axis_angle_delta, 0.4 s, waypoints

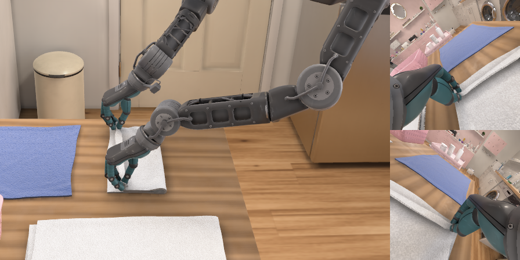R 387 -268 28, 1 0 -100, 80 -60 1, 0, tips 14 40 124, 18 54 125, 4 54 125, -13 48 121. L 529 -50 29, 1 0 -100, -80 59 -1, 0, tips 18 -40 125, 25 -55 126, 5 -51 125, -12 -48 122. Base. Camera 1266 932 968, -60 -60 -54, -74 67 7

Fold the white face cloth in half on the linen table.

right position: -1.9 1.3 2.6; thumb: 0.4 3.0 -1.5; index: 0.2 -1.9 -0.9; middle: 0.1 -0.9 -0.4; ring: 0.0 0.0 0.0
left position: -1.6 1.0 2.6; thumb: 0.1 -3.2 -1.6; index: -0.6 1.8 -0.9; middle: 0.0 0.7 -0.4; ring: 0.0 -0.1 0.0
